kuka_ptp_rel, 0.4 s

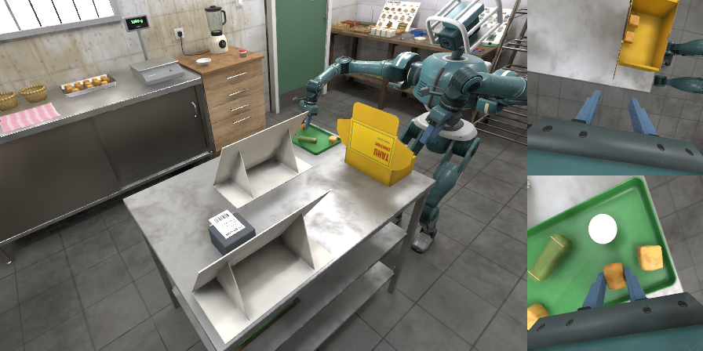R joints 83 74 -88 89 -99 73 -153, 500 -468 857, 25 -5 -97, -17 -98 0, 33. L joints 116 27 -101 50 -60 99 -67, 585 210 1097, 2 -24 -97, -100 4 -3, 50. Torso joints 318. Base. Camera 1543 588 1634, -46 -65 -60, -79 61 -6

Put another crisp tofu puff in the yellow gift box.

R: PTP_REL {A1 8.34, A2 -2.32, A3 -0.98, A4 8.58, A5 1.22, A6 8.02, A7 8.34}
R: GRIP(32.0)
L: PTP_REL {A1 -0.15, A2 -0.15, A3 0.40, A4 -0.30, A5 -0.30, A6 0.26, A7 -0.02}
